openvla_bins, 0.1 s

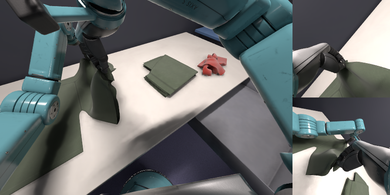R -118 -79 269, -1 61 79, -70 -57 42, 0, tips 15 43 121, 19 58 125, 4 57 124. L -312 -212 527, -1 60 80, 36 75 -56, 0, tips 16 -45 122, 20 -59 125, 4 -55 124. Base. Head -8 52. Camera 1202, 0 -61 -79

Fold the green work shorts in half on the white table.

128 128 128 128 128 128 0 128 128 128 128 128 128 128 128 128 128 128 128 128 129 129 0 128 128 128 128 128 128 128 128 128 127 129 128 128 128
